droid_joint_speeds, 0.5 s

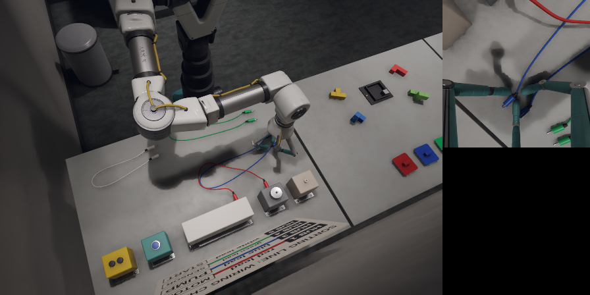R joints 85 19 -92 108 79 -88 -110, 524 56 -15, 0 0 -100, -95 -32 0, 21, tips 0 -17 168, 15 9 167, -15 9 168. Torso joints 280. Base. Camera 815 -343 910, -36 23 -90, 45 89 5

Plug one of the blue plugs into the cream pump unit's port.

[-0.01, -0.01, 0.00, -0.01, -0.01, 0.00, -0.01, 0.91, 0.000, 0.006, 0.000, -0.006, -0.004, 0.000, 0.007, -0.004, 0.000, 0.000, 0.000, 0.000, 0.000]
